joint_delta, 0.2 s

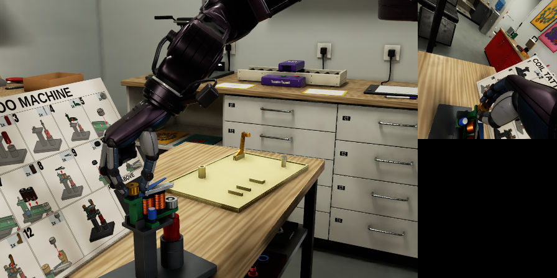R joints 61 14 -91 92 26 -70 74, 502 76 169, 0 0 -100, 97 25 0, 13, tips 12 26 104, 20 51 105, 5 52 105, -8 36 47, -18 35 43. Torso joints 887. Base. Camera 435 683 402, -6 -96 -27, -100 7 0

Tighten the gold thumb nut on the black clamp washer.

R524520475499543584415504t500497500i500503500m500503500r500499500l501499501 T502 B500500500
